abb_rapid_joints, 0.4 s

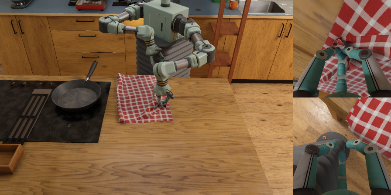R joints 90 -2 -95 128 -130 78 -30, 245 155 36, -4 41 -91, 78 -56 -28, 22, tips 0 -19 147, 17 9 147, -16 9 147. L joints 91 61 -96 83 -120 108 10, 499 439 17, -8 -3 -100, 92 38 -8, 0, tips 0 8 147, 5 -6 148, -4 -5 147. Torso joints 372. Camera 1378 1223 980, -55 -57 -62, -72 69 1
T_ROB_R: MoveAbsJ [90.5,-2.0,-95.5,127.8,-129.9,78.0,-30.3], vmax, fine, tool0;
T_ROB_R: g_MoveTo 21.6;
T_ROB_R: Set_thumb [0.0,-18.6,146.7];
T_ROB_R: Set_index [16.6,9.4,146.6];
T_ROB_R: Set_middle [-16.2,9.3,146.7];
T_ROB_L: MoveAbsJ [91.1,60.6,-95.7,82.7,-120.1,107.6,9.8], vmax, fine, tool0;
T_ROB_L: g_MoveTo 0.0;
T_ROB_L: Set_thumb [0.0,7.7,146.5];
T_ROB_L: Set_index [5.4,-5.7,147.8];
T_ROB_L: Set_middle [-4.2,-4.9,147.2];
Set_torso [372.3];

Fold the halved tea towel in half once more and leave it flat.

T_ROB_R: MoveAbsJ [90.5,-2.1,-95.4,127.8,-129.8,78.1,-30.4], vmax, fine, tool0;
T_ROB_R: g_MoveTo 21.7;
T_ROB_R: Set_thumb [0.0,-18.8,146.7];
T_ROB_R: Set_index [16.8,9.3,146.6];
T_ROB_R: Set_middle [-16.2,9.1,146.8];
T_ROB_L: MoveAbsJ [92.3,60.5,-96.2,82.0,-120.3,109.1,8.4], vmax, fine, tool0;
T_ROB_L: g_MoveTo 51.5;
T_ROB_L: Set_thumb [0.0,-25.1,121.2];
T_ROB_L: Set_index [-32.2,18.5,105.7];
T_ROB_L: Set_middle [34.4,20.0,104.6];
